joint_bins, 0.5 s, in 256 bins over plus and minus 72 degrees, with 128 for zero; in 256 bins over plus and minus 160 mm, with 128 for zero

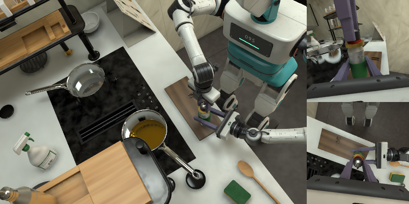R joints 126 2 -114 71 -49 84 63, 474 16 179, 1 0 -100, 7 100 0, 35. L joints 63 50 -82 102 -23 28 -92, 477 -6 82, 15 -97 -17, -99 -16 0, 55. Torso joints 354. Base. Camera 885 374 1281, -23 -43 -87, -68 71 -17

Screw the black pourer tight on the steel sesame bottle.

136 123 114 128 142 121 201 0 128 128 128 128 128 128 128 89 129 128 128 128
